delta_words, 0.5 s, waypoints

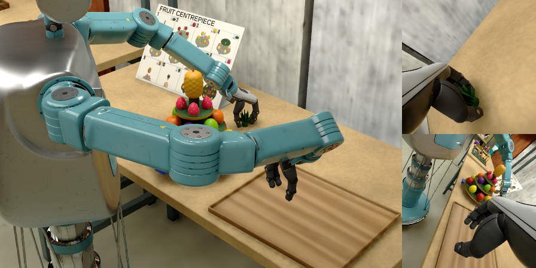R 167 815 1138, -1 100 0, -45 0 89, 42, tips 15 18 124, 21 75 126, 4 75 125. L 132 1020 1811, 0 100 1, -86 0 -51, 33, tips 15 -21 125, 21 -68 125, 4 -69 125. Base. Camera 1897, -1 51 86, 100 2 0

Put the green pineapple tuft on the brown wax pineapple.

R up 1 near 1 open 1t500499500i500500500m500500500 L left 1 close 18t500490500i500510500m500510500 B500500500
